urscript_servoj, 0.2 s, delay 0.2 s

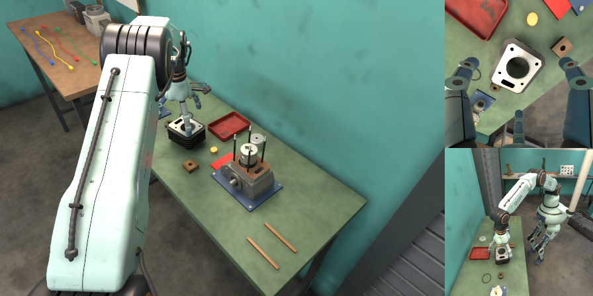R joints -23 54 56 -4 63 -140, 598 257 119, 1 -1 -100, -96 27 -1, 142, tips 0 -80 147, 69 40 147, -69 40 147. Torso joints 280. Base. Camera -47 -167 712, 66 28 -70, 40 -92 0
servoj([-0.4011, 0.9455, 0.9732, -0.0718, 1.0948, -2.4358])
rq_move(0)
set_thumb([0.000, -0.080, 0.147])
set_index([0.069, 0.040, 0.147])
set_middle([-0.069, 0.040, 0.147])
set_torso([0.280])
set_base([0.000, 0.000, 0.0000])

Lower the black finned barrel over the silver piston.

servoj([-0.3934, 0.9686, 0.9765, -0.0594, 1.0729, -2.4386])
set_base([0.000, 0.000, -0.0001])
